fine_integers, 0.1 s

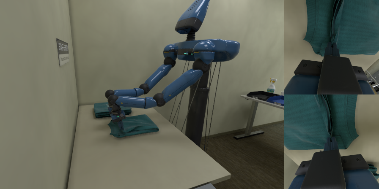R 610 -69 44, -24 -1 -97, 97 1 -24, 4. L 607 83 45, -24 0 -97, -97 -1 24, 5. Base. Camera 796 1038 571, -32 -91 -27, -94 33 3
61018,-6878,4413,-20845,-21048,2630,401,60737,8336,4499,20998,-20829,-2520,532,0,0,0

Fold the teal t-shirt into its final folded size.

61124,-6868,4479,-20838,-21041,2650,138,60898,8348,4514,21000,-20830,-2519,704,-3,6,0
